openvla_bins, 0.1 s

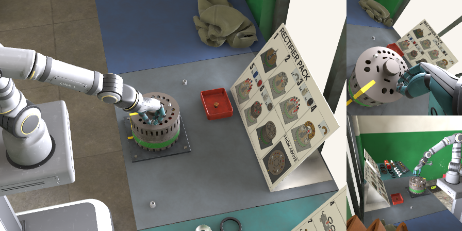R -64 16 1494, 2 65 76, 95 -25 19, 4, tips 13 32 104, 20 49 105, 4 48 104. Base. Camera 1279, -2 -65 -76

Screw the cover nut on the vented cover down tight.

129 128 128 128 140 142 0 128 128 128 128 128 128 128 128 128 128 128 128
